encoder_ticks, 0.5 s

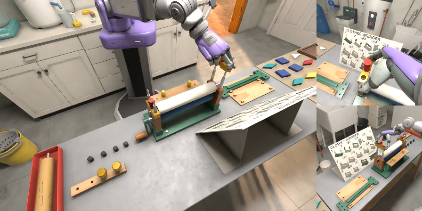R joints -37 97 50 17 -54 19, 525 468 271, -20 45 -87, 92 40 0, 78, tips 15 0 123, 24 93 122, 6 93 123, -8 29 64, -17 31 56. Torso joints 654. Base. Camera 991 240 586, -65 -4 -76, 2 100 -7
1622,3154,50,2239,1430,2269,78,15,0,123,24,93,122,6,93,123,-8,29,64,-17,31,56,654,0,0,2048

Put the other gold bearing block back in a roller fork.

1620,3144,50,2241,1440,2267,64,18,33,119,23,79,124,6,78,122,-8,29,63,-17,31,56,654,0,0,2048
